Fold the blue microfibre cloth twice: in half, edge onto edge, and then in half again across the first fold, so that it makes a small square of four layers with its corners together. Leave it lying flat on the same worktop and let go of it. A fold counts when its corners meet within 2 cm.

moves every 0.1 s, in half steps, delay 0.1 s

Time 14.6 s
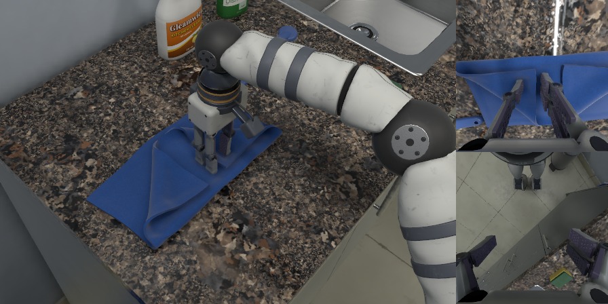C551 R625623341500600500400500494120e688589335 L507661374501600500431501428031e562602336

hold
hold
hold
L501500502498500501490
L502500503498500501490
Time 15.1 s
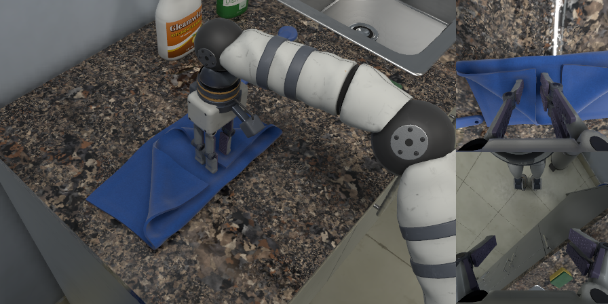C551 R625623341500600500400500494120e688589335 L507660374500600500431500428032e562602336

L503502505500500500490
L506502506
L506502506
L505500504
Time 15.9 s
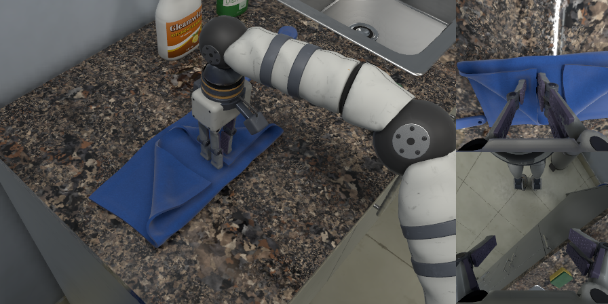C551 R625623342500600500400500494120e688589335 L508660376501600500431500428019e562602336

L499488503500500500496
L499482506
L501474509
L500470510
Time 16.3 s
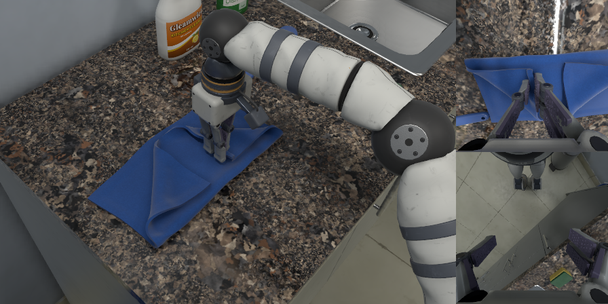C551 R625623342500600500400500494120e688589335 L508657377501600500431500428009e561602336

L500478507
hold
hold
L501496509501484502500
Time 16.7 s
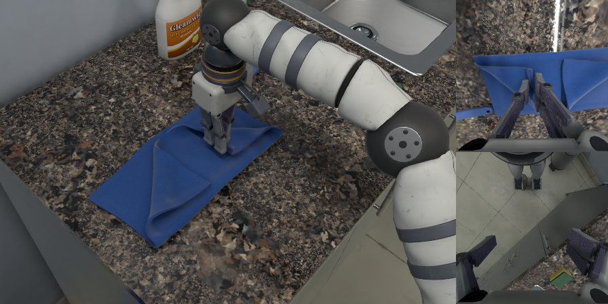C551 R625623342500600500400500494120e688589335 L508654378501600500431500428009e560602335

L502488521505468504500
L502486528507454503500
L504486531507448503500
L502486532508446502500
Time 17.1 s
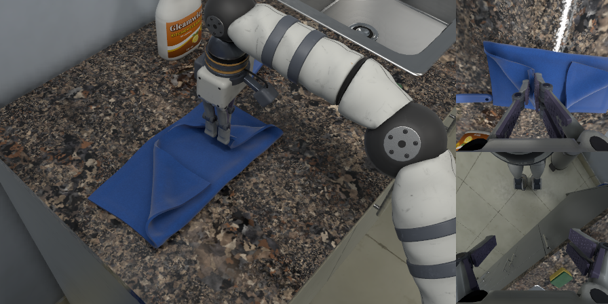C551 R625623342500600500400500494120e688589335 L508651382498600503453502412008e560604336

L502486535509446503500
L502490532511448502500
L502494532513448501500
L504496534514448500500
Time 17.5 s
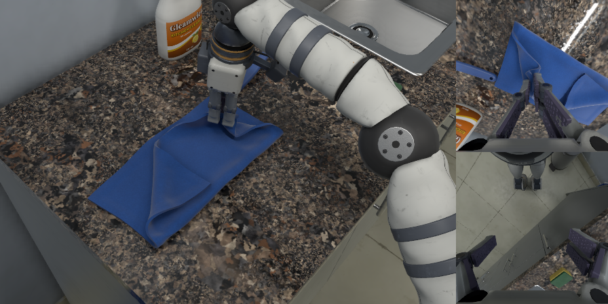C551 R625623342500600500400500494120e688589335 L509649389495599509488508401007e559606338

L502500535514448500500
L503504537514448500500
L502506535514448500500
L504508534515448497500
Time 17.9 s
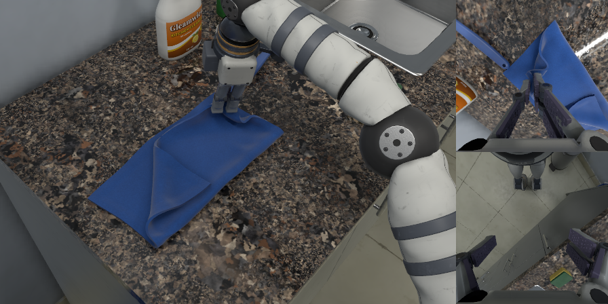C551 R625623342500600500400500494120e688589335 L510650395491599514520516403007e560607339

L502512532517448496500
L503518529515448494500e513514515
L501522526512450492500
L502524521509454492500
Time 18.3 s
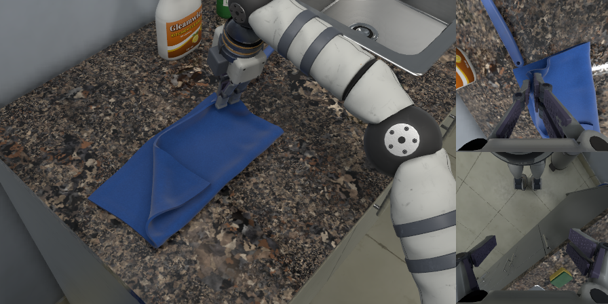C551 R625623342500600500400500494120e688589335 L510653402488597520557523421007e562611342

L499522513507460493500
L502520506506468494500
L501516504502476496500
L499508503
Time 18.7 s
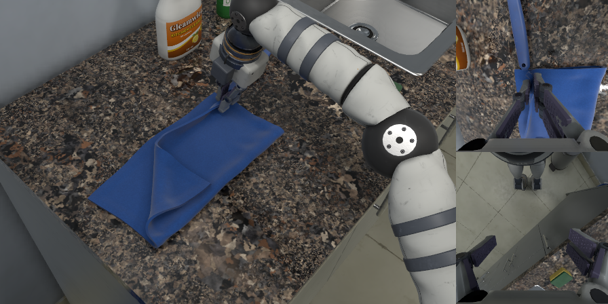C551 R625623342500600500400500494120e688589335 L510657404487597521575523438007e563613343

L498504501502496499500
L499500498
hold
hold
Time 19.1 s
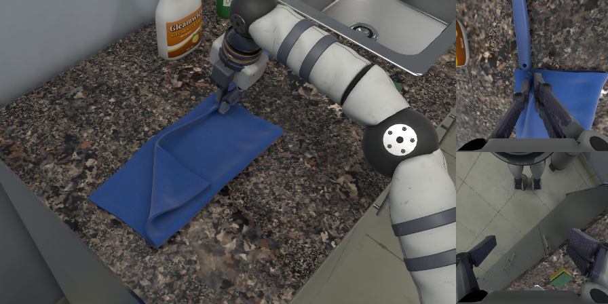C551 R625623342500600500400500494120e688589335 L510658404487597521576523440007e563613343

hold
hold
L500500500500500500515
hold
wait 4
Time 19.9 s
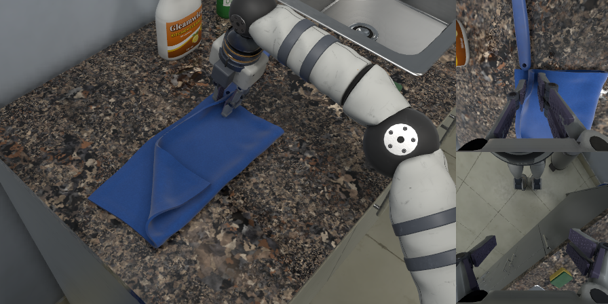C551 R625623342500600500400500494120e688589335 L510658404487597521576523439022e563612343

L500498500
L500496500
L499494503
L498494504
L494494509500500500512
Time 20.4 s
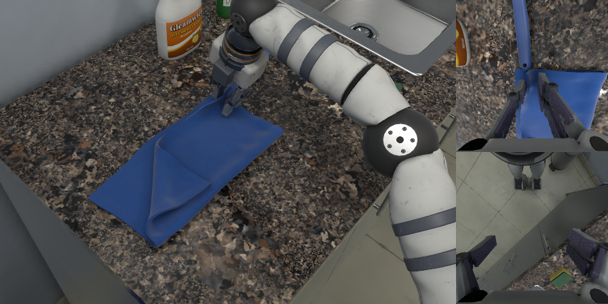C551 R625623342500600500400500494120e688589335 L510657404487597521576523439022e562613343

L487492516502500503500
L481488525509500506514
L476482533516500509500
L474468530521504513500
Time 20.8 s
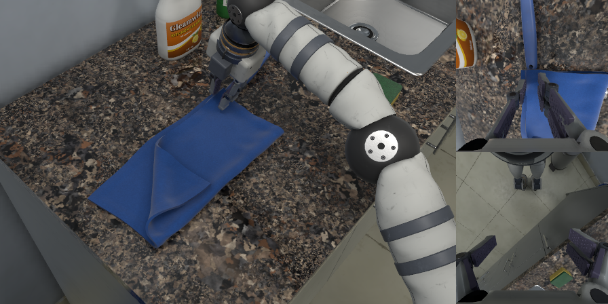C551 R625623342500600500400500494120e688589335 L507655407485596524576527440026e556616342

L474454518524510518500
L478450486511528519500
L485466445485550517500
L489484416465570512497
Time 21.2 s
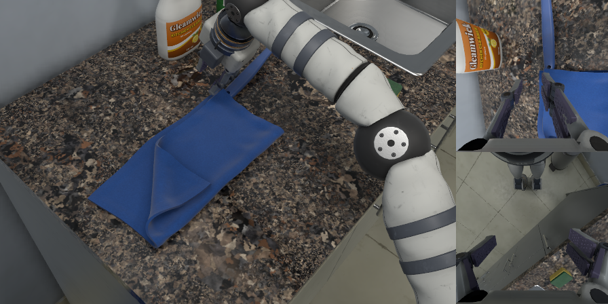C551 R625623342500600500400500494120e688589335 L503647408478591536563541434036e561608339

L491494405457578508500
L493496401459582504500e482484481
L494500398462584501500
L494508398467586501500
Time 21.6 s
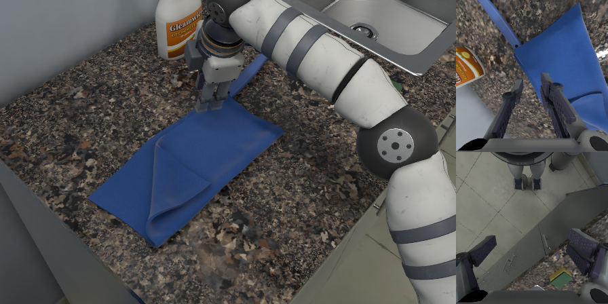C551 R625623341500600500400500494120e688589335 L501645390488597520517522404033e558603335

L492518399470586499500
L493524404476580497500
L492530414481572496500
L494532431483558497500
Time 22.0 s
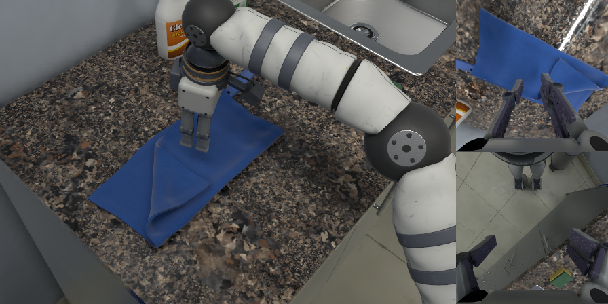C551 R625623342500600500400500494120e688589335 L499649370496600507462505408033e559597330

L496532447485546496500
L498526465491532497500e500500500
L499514481
hold
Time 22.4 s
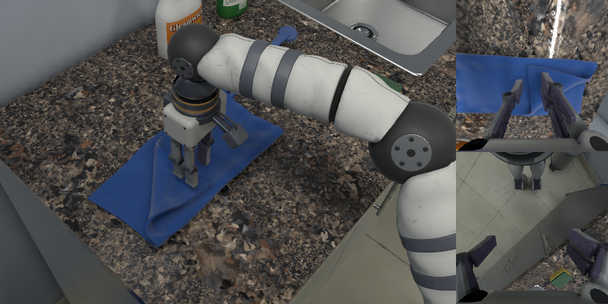C551 R625623342500600500400500494120e688589335 L498654361499600501437500422033e559596330

hold
hold
hold
L499504503499496498500
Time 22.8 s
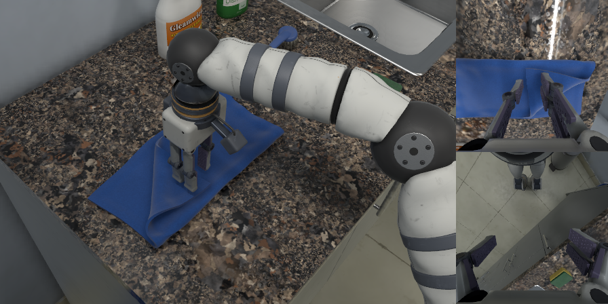C551 R625623342500600500400500494120e688589335 L498654361499600500437500422033e559596330

L499508506500492500500
L497512507500488500500
L497510507500488500500
L498512504
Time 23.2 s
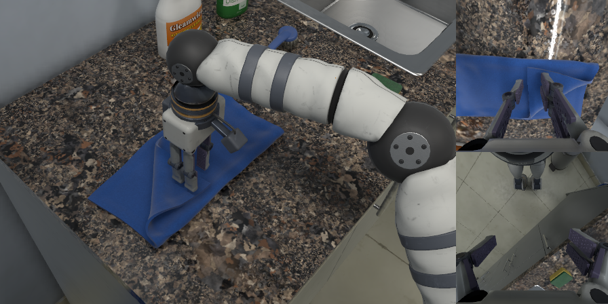C551 R625623342500600500400500494120e688589335 L498656362500600500442500418033e558598331

L499512503
L500512500
L500512500
L500512500
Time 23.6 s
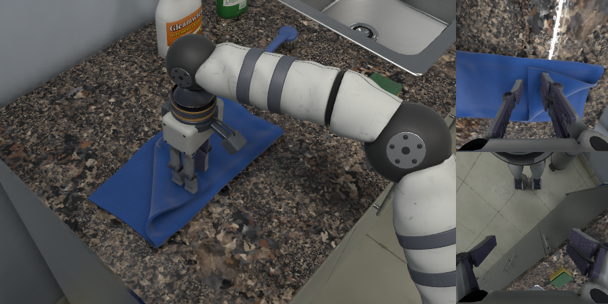C551 R625623342500600500400500494120e688589335 L498658362500600500443500418033e558599331

L500512500
L500512500
L500514500
L500498500
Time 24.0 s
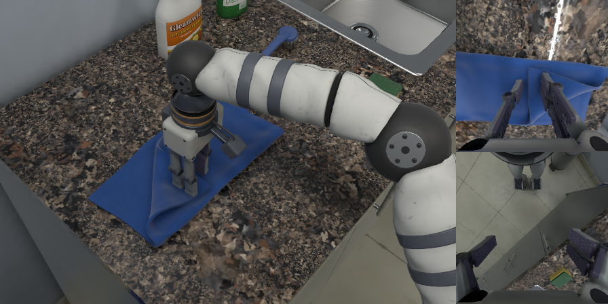C551 R625623341500600500400500494120e688589335 L498661362500600500443500418033e558599332

hold
hold
hold
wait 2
L499500498500500500492
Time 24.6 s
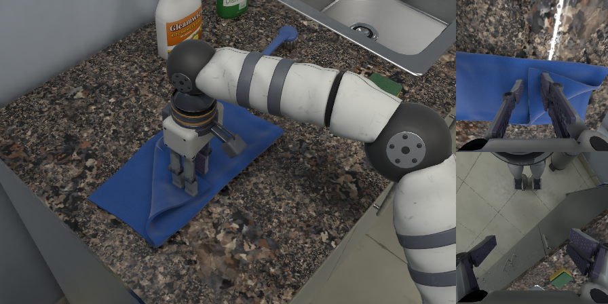C551 R625623342500600500400500494120e688589335 L498660362500600500443500418033e558599331

L498500497500500500483
L497502495
L497502495500500500476
L496500493
L497500495
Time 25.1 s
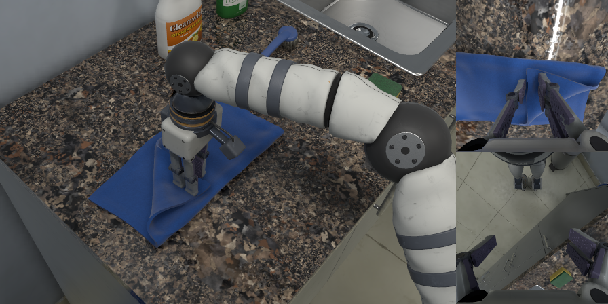C551 R625623341500600500400500494120e688589335 L497660361500600500443500418008e558598331

L498500497500500500497
hold
L499498498
L499494498
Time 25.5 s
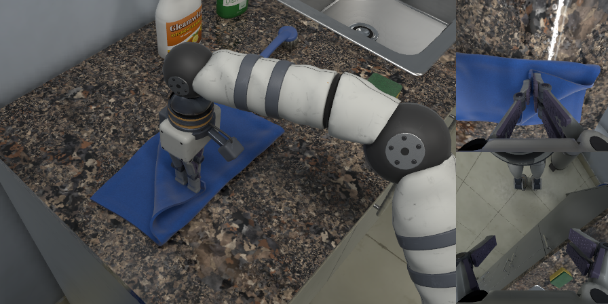C551 R625623342500600500400500494120e688589335 L497660361500600500443500418004e558598331

L497488499
L494482499500500500510
L492474498
L491470497
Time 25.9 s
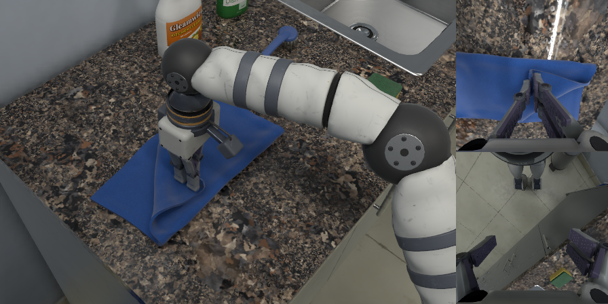C551 R625623342500600500400500494120e688589335 L496657360499600500443500418004e556598330

L493478497
L497492499500500500495
L498500501500500500493
hold
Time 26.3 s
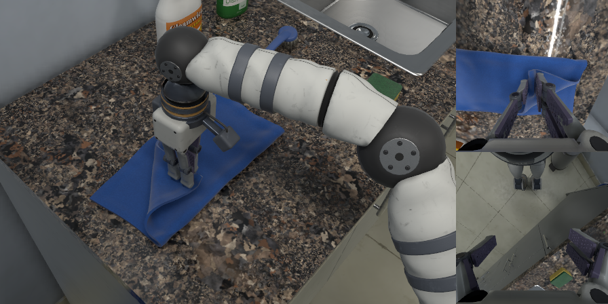C551 R625623342500600500400500494120e688589335 L495653360500600500443500418014e555598329

hold
hold
hold
hold
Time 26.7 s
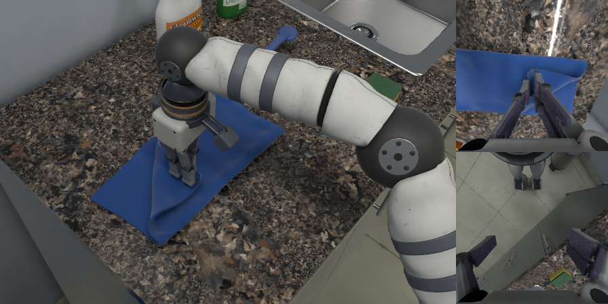C551 R625623342500600500400500494120e688589335 L495653360500600500443500418006e555598329

hold
hold
hold
hold
